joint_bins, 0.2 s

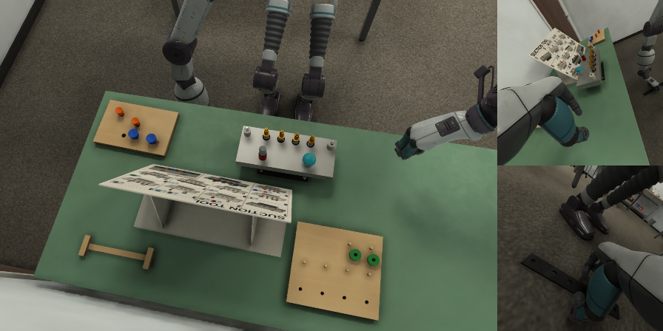R joints 50 33 -91 43 133 -37 -152, 227 -302 23, 0 0 -100, -46 89 0, 25, tips 24 27 133, 25 90 135, 9 54 93. L joints -21 101 64 113 119 -62 -37, 629 352 942, 0 0 -100, -43 90 0, 17, tips 21 -32 153, 23 -84 155, 8 -55 93. Torso joints 278. Base. Camera 1052 36 1772, -35 -10 -93, -19 98 -3

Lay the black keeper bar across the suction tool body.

127 125 130 122 128 126 125 54 128 128 128 128 128 128 128 128 128 128 128 128 128 128 128 128 36 128 128 128 128 128 128 128 128 128 128 128 128 128
